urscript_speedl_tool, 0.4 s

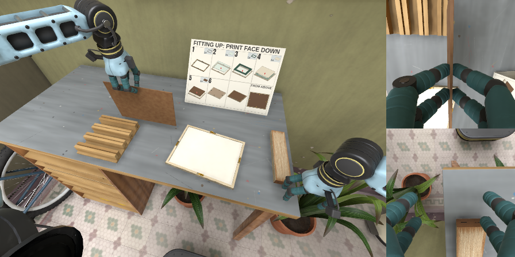R 336 519 180, 0 100 0, -97 0 25, 80, tips 19 -48 131, 19 48 131, -19 48 131, -19 -48 131. L -213 333 476, 3 98 19, 21 -19 96, 0, tips 19 7 130, 19 -7 130, -19 -6 131, -19 7 130. Base. Head 14 49. Camera 1435, 0 75 66, 100 0 0

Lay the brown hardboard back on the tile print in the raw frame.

speedl(in_tool([0.000, 0.000, 0.000, 0.00, 0.00, 0.00]), a=5) # right
rq_move(73) # right
set_thumb([0.000, 0.000, 0.000]) # right
set_index([0.000, 0.000, 0.000]) # right
set_middle([0.000, 0.000, 0.000]) # right
set_ring([0.000, 0.000, 0.000]) # right
speedl(in_tool([-0.231, -0.026, 0.003, -0.10, 0.00, -0.06]), a=5) # left
rq_move(255) # left
set_thumb([0.000, 0.000, 0.000]) # left
set_index([0.000, 0.000, 0.000]) # left
set_middle([0.000, 0.000, 0.000]) # left
set_ring([0.000, 0.000, 0.000]) # left
set_base([0.000, 0.000, 0.000])
set_head([0.00, 0.00])
